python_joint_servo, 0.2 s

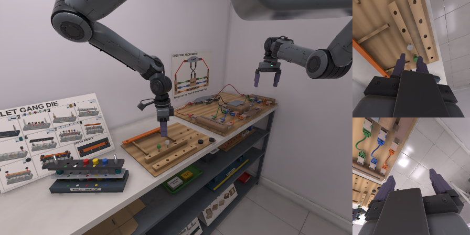R joints 30 -3 -4 74 -4 -104 9, 590 -188 258, 0 0 -100, 0 -100 0, 94. L joints 21 69 -67 111 -54 -33 37, 263 353 125, 0 0 -100, -98 -19 0, 32. Torso joints 787. Base. Camera -407 239 490, 91 8 -40, 8 -100 -2
right.servo_j([0.515, -0.058, -0.070, 1.295, -0.069, -1.814, 0.156])
right.gripper.move(0.094)
left.servo_j([0.368, 1.202, -1.166, 1.941, -0.940, -0.583, 0.646])
left.gripper.move(0.032)
torso.move(0.787)
base.move(0.000, 0.000, 0.000)

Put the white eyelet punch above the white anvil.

left.servo_j([0.365, 1.118, -1.178, 1.849, -0.913, -0.605, 0.605])
